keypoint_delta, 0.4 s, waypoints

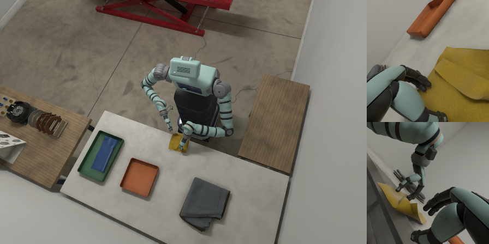R -256 1545 544, 22 75 -63, 24 -67 -71, 40, tips 12 13 105, 18 65 105, 4 66 105. L -155 1561 409, -1 100 -1, 48 1 88, 52, tips 13 -7 104, 18 -72 105, 3 -72 105. Base. Camera 1580, -9 93 36, 99 10 0

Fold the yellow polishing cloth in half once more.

R500500500t500500500i500500500m500499500 L500506500503499504498499496t500500500i500500500m500500500 B500500500
